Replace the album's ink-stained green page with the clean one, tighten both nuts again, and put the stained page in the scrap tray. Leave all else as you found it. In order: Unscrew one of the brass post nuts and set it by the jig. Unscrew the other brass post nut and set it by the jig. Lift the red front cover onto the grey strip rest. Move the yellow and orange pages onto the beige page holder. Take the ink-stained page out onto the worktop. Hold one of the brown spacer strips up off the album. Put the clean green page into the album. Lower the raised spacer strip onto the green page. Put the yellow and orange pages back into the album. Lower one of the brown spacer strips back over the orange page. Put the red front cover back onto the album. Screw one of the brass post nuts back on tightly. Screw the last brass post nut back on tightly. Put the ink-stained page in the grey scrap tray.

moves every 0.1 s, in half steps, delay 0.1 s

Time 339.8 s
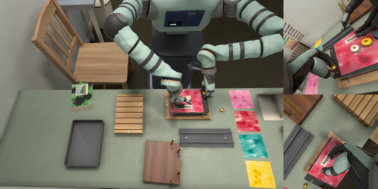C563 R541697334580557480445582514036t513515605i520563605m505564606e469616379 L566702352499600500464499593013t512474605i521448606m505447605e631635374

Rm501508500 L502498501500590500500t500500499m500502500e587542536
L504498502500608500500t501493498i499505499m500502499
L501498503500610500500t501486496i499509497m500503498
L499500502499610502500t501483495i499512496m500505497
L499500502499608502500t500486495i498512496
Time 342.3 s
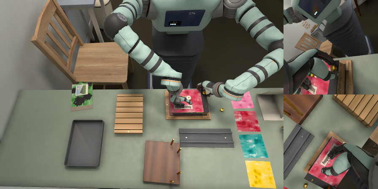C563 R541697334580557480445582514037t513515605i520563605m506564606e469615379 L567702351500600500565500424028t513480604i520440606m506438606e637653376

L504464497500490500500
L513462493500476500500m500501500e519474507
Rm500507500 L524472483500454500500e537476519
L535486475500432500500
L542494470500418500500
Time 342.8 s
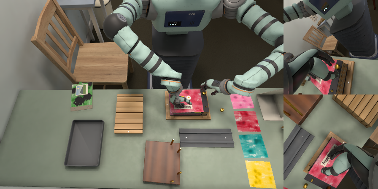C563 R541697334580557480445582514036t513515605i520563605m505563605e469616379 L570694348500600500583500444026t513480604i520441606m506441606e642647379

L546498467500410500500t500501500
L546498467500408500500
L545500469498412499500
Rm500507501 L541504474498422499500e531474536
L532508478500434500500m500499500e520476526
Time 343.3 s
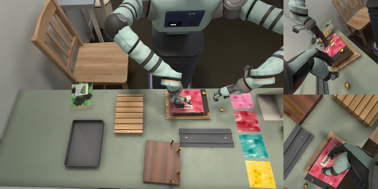C563 R541697334580557480445582514036t513515605i520563605m505564605e469616379 L583694339501600500597499524027t513481604i520441606m506441606e657643392

L525516482500446500500i500499500
L521522486498458499500
Rm500507502 L514536489498466499500
L511552492498472499500
L508550497498482499500
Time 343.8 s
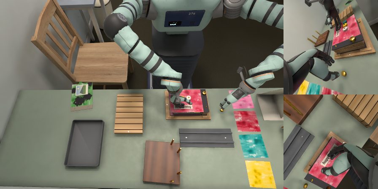C563 R541697334580557480445582514036t513515605i520563605m505564606e469616379 L589702335501600500578499563028t513481604i520440606m506440606e661640396

L505536498500488500500
L500520500
Rm500506500 L499506502
hold
hold
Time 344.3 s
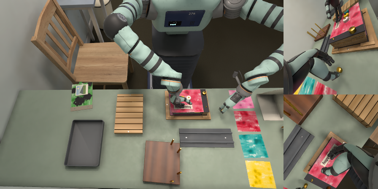C563 R541697334580557480445582514036t513515605i520563605m505564606e469616379 L591709334501600500572499569028t512481604i520440606m506440606e661644396

hold
L497498501
L497508501
L497520501
L497524501
L497522501t500497500i500504500m500504500
L497518501t500495500i500506500m500506500
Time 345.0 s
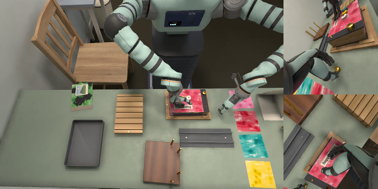C563 R541697334580557480445582514036t513515605i520563605m505563605e469616379 L590713334501600500573499569028t512481604i520440606m506440606e660646395

L499514502i500506500
L499508502t500496500i500506500m500506500
Lt500496500i500506500m500506500
Lt500496500i500506500m500506500
Lt500498500i500507499m500506499
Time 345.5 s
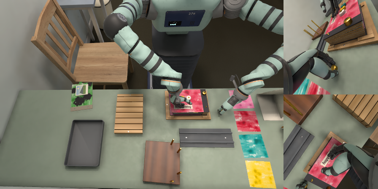C563 R541697334580557480445582514036t513515605i520563605m505563605e469616379 L590717334501600500573499569015t513475604i520448606m506448606e660648394

Lt500497499i500502499m500502499
Lt501492497i499503498m499502498
Lt501487496i499504498m499503498
Rm501507501 Lm499504498
hold
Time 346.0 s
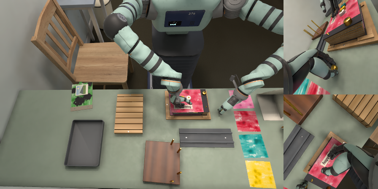C563 R541697334580557480445582514036t513515605i520563605m505563605e469616379 L590717334501600500573499569011t513474604i520450605m505450605e660648394

Lt501491497i499506498m500505498
L499496502
L499484502
L497468501
Rm500507501 L497442501
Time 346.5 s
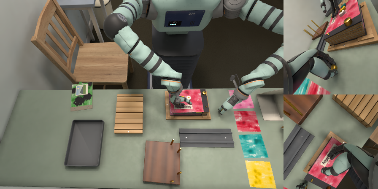C563 R541697334580557480445582514036t513515605i520563605m506564605e469616379 L590716334501600500573499569010t512473604i521450605m505451605e660647395

L496420500500496500500
L484420501500476500500
L468432501500454500500
L454458501501434498500
Rm500506500 L446484499500422500500e443482446
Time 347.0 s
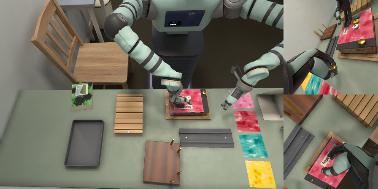C563 R541697334580557480445582514036t513515605i520563605m506564606e469616379 L587698334500600500559500581010t512473604i521451605m505451605e659638395

L443496498497416501500e422486433
L443500498498416499500
L445502498498420499500
L448500500498426499500
Rm500507501 L459502501498440499500
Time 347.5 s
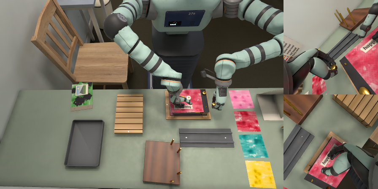C563 R541698334580557480445582514036t513515605i520563605m505563605e469616379 L573697333500600500487500599010t512473604i521451605m505451605e639634379

L470502502499456497500
Rm500507502 L483506502501474498500
L493512501500488500500
hold
hold
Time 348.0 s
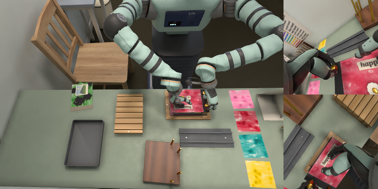C563 R541698334580557480445582514036t513515605i520563605m505563606e469615379 L566699333500600500452500588010t512473604i521451605m505451605e623631372

hold
L502500505
L504502506
hold
Rm500507500 L501498503
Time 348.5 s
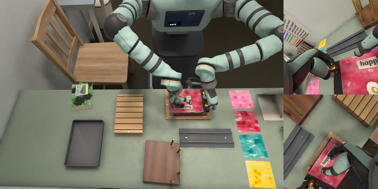C563 R541697334580557480445582514036t513515605i520563605m505563606e469615379 L566700333500600499452501588010t512473604i521451605m505451605e623632372

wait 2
L502502501
L502504501t502491498i498507498m500503499
L499506502
L499506502
hold
